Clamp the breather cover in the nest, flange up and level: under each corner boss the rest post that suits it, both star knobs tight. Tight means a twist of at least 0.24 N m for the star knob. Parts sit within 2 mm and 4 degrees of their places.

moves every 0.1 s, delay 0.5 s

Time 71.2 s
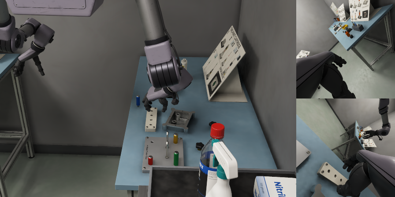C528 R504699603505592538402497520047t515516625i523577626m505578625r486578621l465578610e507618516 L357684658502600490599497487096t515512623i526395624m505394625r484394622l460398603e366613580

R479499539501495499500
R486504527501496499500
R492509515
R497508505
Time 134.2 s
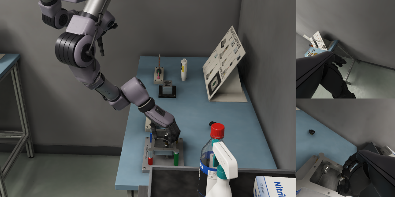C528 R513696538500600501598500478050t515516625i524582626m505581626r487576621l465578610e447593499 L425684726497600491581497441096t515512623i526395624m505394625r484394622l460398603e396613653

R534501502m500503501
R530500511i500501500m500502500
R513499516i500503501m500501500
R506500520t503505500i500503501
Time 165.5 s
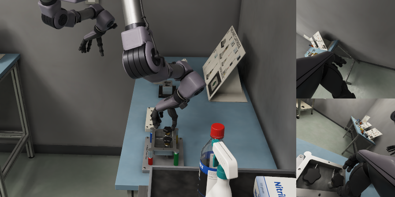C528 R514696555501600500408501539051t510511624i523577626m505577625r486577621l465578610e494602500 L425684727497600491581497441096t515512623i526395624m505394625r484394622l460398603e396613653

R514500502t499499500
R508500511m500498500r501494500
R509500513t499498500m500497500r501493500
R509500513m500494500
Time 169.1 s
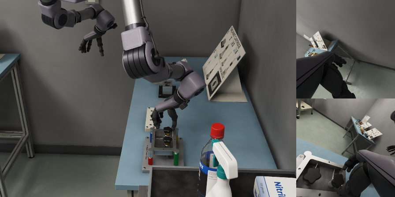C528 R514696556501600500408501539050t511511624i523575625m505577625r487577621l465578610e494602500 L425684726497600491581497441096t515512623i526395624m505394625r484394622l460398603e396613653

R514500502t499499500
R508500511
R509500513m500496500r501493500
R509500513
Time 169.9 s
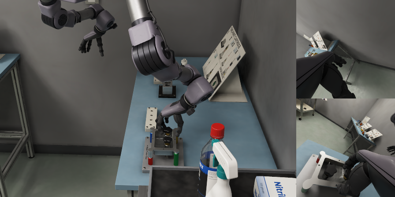C528 R520696549499600500408499539048t515517624i523577625m505584626r486578621l465578610e502598497 L424684726497600491581497441096t515512623i526395624m505394625r484394622l460398603e396613653

R508500512i499489499m500501500r500501500
R505500508i499489499m500504501
Ri499492499
Ri500499500
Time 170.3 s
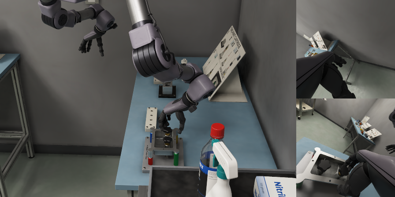C528 R523696554499600500408499539047t515517624i524584626m505574624r487577622l465578610e502601501 L424684726497600491581497441096t515512623i526395624m505394625r484394622l460398603e396613653

R500500500i500503500m500501500
R499500500i500504501
R484500501i500504501
R466500502i500502500
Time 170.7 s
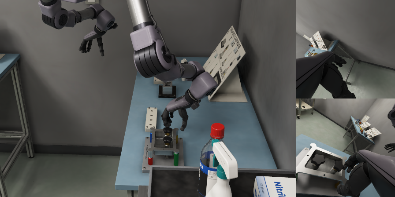C528 R525696558500600500408500539043t515517624i523573625m505576625r487577622l465578610e503603504 L425684726497600491581497441096t515512623i526395624m505394625r484394622l460398603e396613653

R468501497
R482500488
R490500482
R490501479
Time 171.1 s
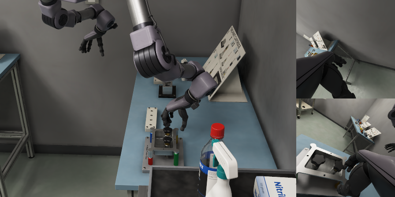C528 R520696558500600500408500539045t515517624i523577626m505577625r486577622l465578610e501603503 L425684726497600491581497441096t515512623i526395624m505394625r484394622l460398603e396613653

R504500478t506509500
R524500477t504509500
R527500487t501502500
R514500502t499499500
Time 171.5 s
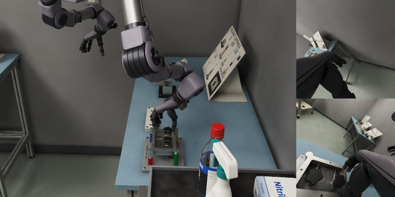C528 R514696554501600500408501539053t511509624i523577625m505577625r486577622l465578610e494601499 L425684726497600491581497441096t515512623i526395624m505394625r484394622l460398603e396613653

R508500511r501493500
R510500514500500499500r501493500
R509500513m500493499r501494499
R508500513m500490499r500498499
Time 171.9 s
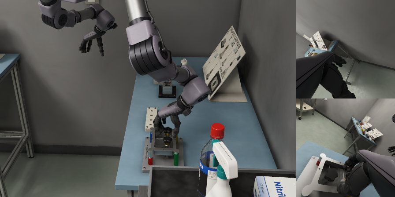C528 R519696546499600500408499539045t516518624i523577625m505580625r486584622l465578610e501596495 L425684726497600491581497441096t515512623i526395624m505394625r484394622l460398603e396613653

R509500513i500497500m500489499r500501500
R510500513i499494500m500490499
R509500512i499491500m500494499
R507500512i499489500m500502500r500501500
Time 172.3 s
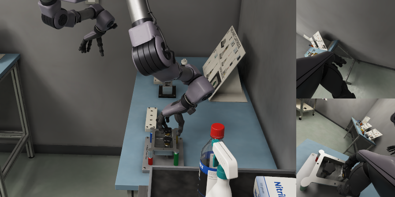C528 R521696551499600500408499539050t515517624i524581625m505583626r487575621l465578610e502599498 L424684726497600491581497441096t515512623i526395624m505394625r484394622l460398603e396613653

R490501510i499488499m500504500
R469501505i499491499m500504500
R466500497i500499500
R482500488i500504500
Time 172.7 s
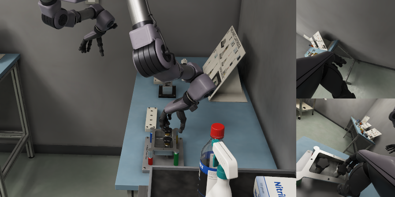C528 R524696556500600500408500539046t515517624i524584626m505572625r487577622l465578610e503602502 L424684726497600491581497441096t515512623i526395624m505394625r484394622l460398603e396613653

R491500482i500505500
R490500479t505505500
R504500478t506509500
R524500477t504509500
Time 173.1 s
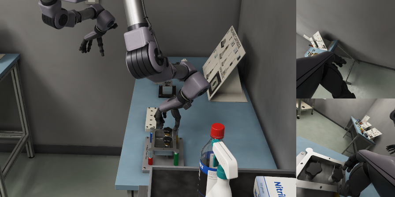C528 R515697558500600500408500539045t513514624i523572625m505577625r486578622l465578610e495603501 L424684726497600491581497441096t515512623i526395624m505394625r484394622l460398603e396613653

R527500487t500502500
R514500502t499499500
R508500511m500498500r501493500
R509500513m500496500r501493500
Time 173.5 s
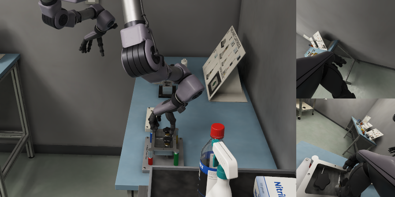C528 R515697548500600500408500539045t516517624i523577625m505577625r486578622l465578610e496598496 L424684726497600491581497441096t515512623i526395624m505394625r484394622l460398603e396613653

R509500514m500493500r501494499
R509500514m500490499r500497499
R509500514m500489498r500501500
R510500516i500496500m500489498
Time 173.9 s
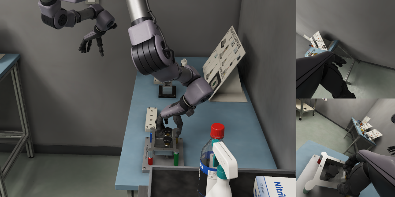C528 R520696548499600500408499539047t516517624i523577625m505583626r486581622l465578610e502597496 L424684726497600491581497441096t515512623i526395624m505394625r484394622l460398603e396613653

R511500515i499493500m500491498
R508499513i499490500m500499500r500501500
R490500509i499490500m500504501
R468500505i499492500m500505501
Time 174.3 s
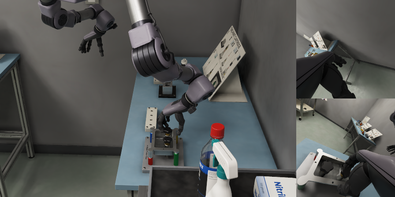C528 R522697552499600500408499539049t516517624i524583625m505580626r487575621l465578610e502600500 L424684726497599491581497441096t515512623i526395624m505394625r484394622l460398603e396613653

R467500497i500499500
R482500488i500503500
R490500482i500504500
R489501480
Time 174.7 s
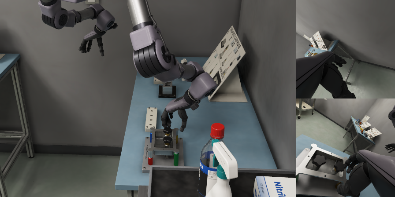C528 R520697558500600500408500539042t516517624i523574625m505575625r487577622l465578610e501603503 L425684726497600491581497441096t515512623i526395624m505394625r484394622l460398603e396613653

R500501488t507508500
R517500501t506510500
R520499507t503507500
R509500503t500501500
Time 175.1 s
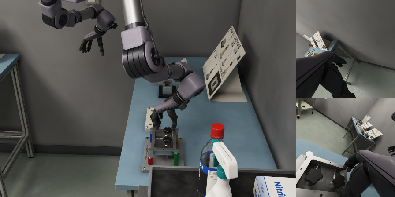C528 R514696555501600500408501539051t509510624i523576625m505577625r487577622l465578610e494601499 L425684727497600491581497441096t515512623i526395624m505394625r484394622l460398603e396613653

Rt498498500
hold
Rt498500500i500499500m500499500r500499500
Rt499505500i500495500m500496500r500496500l501497500
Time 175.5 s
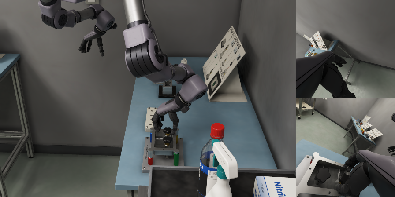C528 R518696553500600500408500539043t517519624i523577625m505577625r487577622l465578610e498600499 L425684726497600491581497441096t515512623i526395624m505394625r484394622l460398603e396613653

Rt500508500i499492500m500492500r501492500l501494500
Rt500510500i499490500m500490500r501490500l502491500
Rt500511500i499490500m500489500r501489500l502490500
Rt500507500i500499500m500493500l502492500
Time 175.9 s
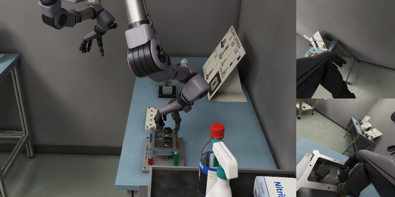C528 R518697553500600500408500539044t515518624i523577625m505577625r487577622l465578610e498601499 L425684726497600491581497441096t515512623i526395624m505394625r484394622l460398603e396613653

Rt501511497i500494498m500499499r500497500
Rt503526490i499486495m500496497
Rt504531487i499482494m500493496
R499500500500506500500t503525490i499484495m500493497
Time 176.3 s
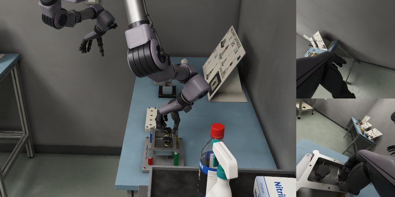C528 R518697553500600500408500539026t515526625i522568626m505567626r488566622l467568610e498601499 L425684726497600491581497441096t515512623i526395624m505394625r484394622l460398603e396613653

R499499500500514500500t504529489i498480494m500490497r500497500l501497500
R499499500500517500500t505533486i498478493m500489496
R500500501500518500500t507535485i498478493m500488496
R500500501500519500500t509538483i498477492m500487496
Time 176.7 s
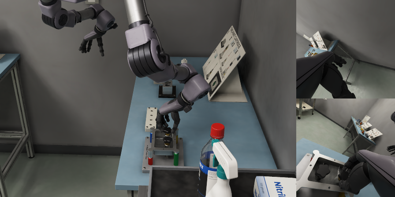C528 R518697553500600500408500540024t515529624i522568625m505567625r488563622l468564610e498601499 L425684726497600491581497441096t515512623i526395624m505394625r484394622l460398603e396613653

R501499501501519499500i498478492m500487495
R501499502501515499500t511538483
R501500502500512500500
R501500502500511500500
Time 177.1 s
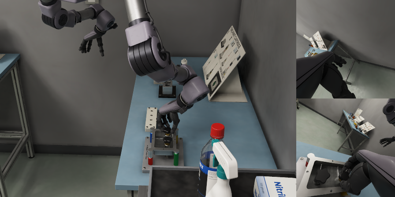C528 R518697552500600499420500559023t511528624i522566625m505567625r488560622l469561610e499597495 L425684726497600490581497441096t515512623i526395624m505394625r484394622l460398603e396613653

R501499502500511499500
R501499502500509499500t513538482
R502500502501506499500
R502500502501505500500
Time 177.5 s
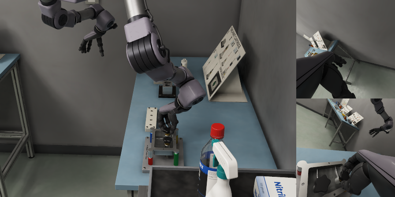C528 R517697552499600500435500576023t510529624i522566625m505567625r488560622l469561610e498593491 L424684726497599490581497441096t515512623i526395624m505394625r484394622l460398603e396613653

R502499502500504500500t514538482
R502499502500504499500
R502500502500504499500
R501500502500505499500t515538482
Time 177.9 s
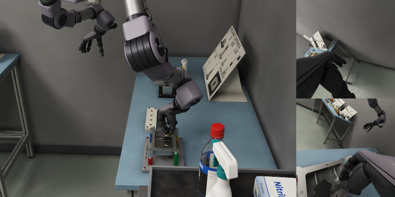C528 R517697552500600500445500584023t510529624i522566625m505567625r488560622l469561610e497592489 L424684726497599490581497441096t515512623i526395624m505394625r484394622l460398603e396613653

R502499502500505499500
R502500501500504500500
R501500501500504500500
R501500501500500500500
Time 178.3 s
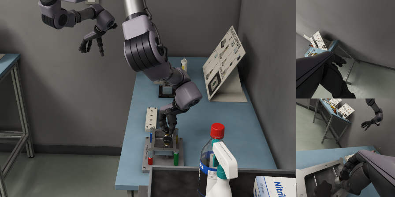C528 R517697552500600500450500587023t511529624i522566625m505567625r488560622l469561610e496591489 L424684726497600491581497441096t515512623i526395624m505394625r484394622l460398603e396613653

hold
hold
hold
hold
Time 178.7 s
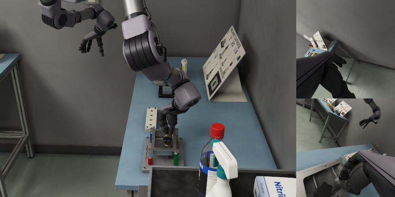C528 R517697553500600500454500589023t512529624i522566625m505567625r488560622l469561610e496591488 L424684726497600491581497441096t515512623i526395624m505394625r484394622l460398603e396613653

Rt513533486i498480493m500489496
Rt506515496i499492498m500495499
Rt500499500i500501500m500501500
Rr500501500l500501500
Rr500502500
Rt501500500i500501500m500501500l500502500
Rt500499500i500502500m500502500r500503500l499503500
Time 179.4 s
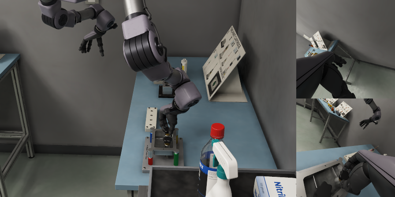C528 R518697553499600500452500588024t512528624i522567626m505568626r488560622l469561610e496591489 L425684726497600491581497441096t515512623i526395624m505394625r484394622l460398603e396613653

Rt501494500i501505500m500506500r499507500l499507500
Rt502490500i501508500m500509500r499510500l498511500
Rt502490500i501509500m500510500r499511500l497514500
Rt501491500i501509500m500510500r499512500l497514500
Rt501491500i501510500m500511500r499513500l497512500
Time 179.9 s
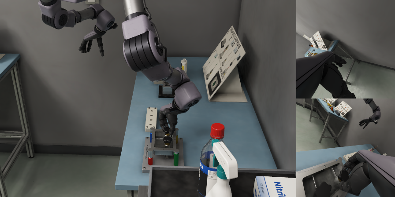C528 R518697553500600500453500588029t512525624i522570626m505569625r488562622l469563610e496591489 L425684726497600491581497441096t515512623i526395624m505394625r484394622l460398603e396613653

Rt501490500i501510500m500511500r499513500l498510499
Rt500491500i501508500m500509500r499511500l499507499
Rm500504500l499504499
Rt500498500m500500499
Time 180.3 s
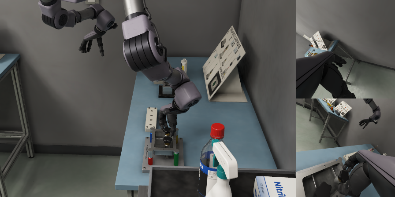C528 R518697553500600500453500588048t514515624i523578626m505579625r487574622l466577610e496591489 L425684726497600491581497441096t515512623i526395624m505394625r484394622l460398603e396613653

R500499500m500498500
R500492501
R500483503
R500473512
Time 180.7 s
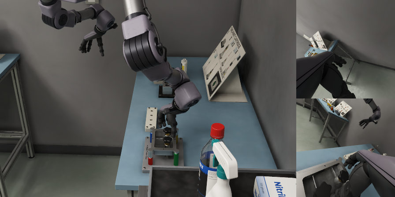C528 R518697553500600500453500588072t515504624i524590626m505592626r485590622l463590609e496591489 L425684726497600491581497441096t515512623i526395624m505394625r484394622l460398603e396613653

R499466524
R499462532
R499462534
R500463534
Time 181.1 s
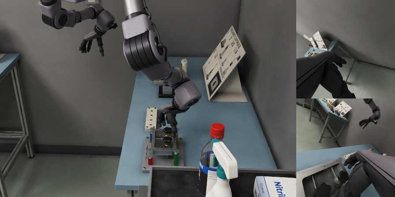C528 R518693553500600500453500588072t515503624i525591626m505591625r485591622l463591609e497589487 L425684726497600491581497441096t515512623i526395624m505394625r484394622l460398603e396613653

R500466532
R500473525
R499482517
R499491509
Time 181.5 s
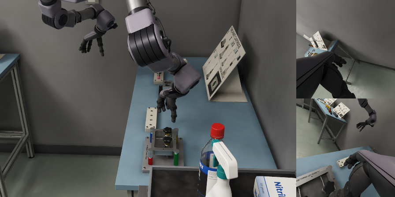C528 R517679564500600500453500588072t515503624i525591626m505591625r485591622l463591609e500585485 L425684726497600491581497441096t515512623i526395624m505394625r484394622l460398603e396613653

R500497503
hold
hold
hold
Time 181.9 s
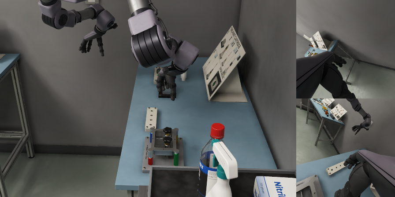C528 R517666576500600499453500588072t515503624i525591626m505591625r485591622l463591609e502588487 L425684726497600491581497441096t515512623i526395624m505394625r484394622l460398603e396613653

hold
hold
hold
hold
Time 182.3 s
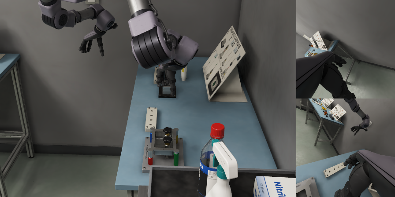C528 R517664578500600500453500588072t515503624i525591626m505591625r485591622l463591609e502588487 L425684726497600491581497441096t515512623i526395624m505394625r484394622l460398603e396613653

hold
hold
hold
hold
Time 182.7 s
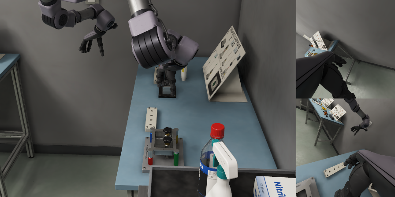C528 R517664578500600500453500588072t515503624i525591626m505591625r485591622l463591609e502588487 L425684726497600491581497441096t515512623i526395624m505394625r484394622l460398603e396613653

hold
hold
hold
hold
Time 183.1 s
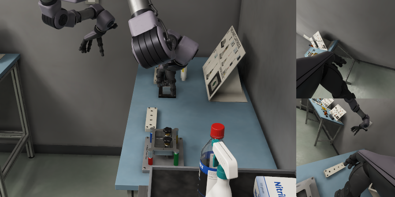C528 R517664578500600500453500588072t515503624i525591626m505591625r485591622l463591609e502588487 L425684726497600491581497441096t515512623i526395624m505394625r484394622l460398603e396613653

done
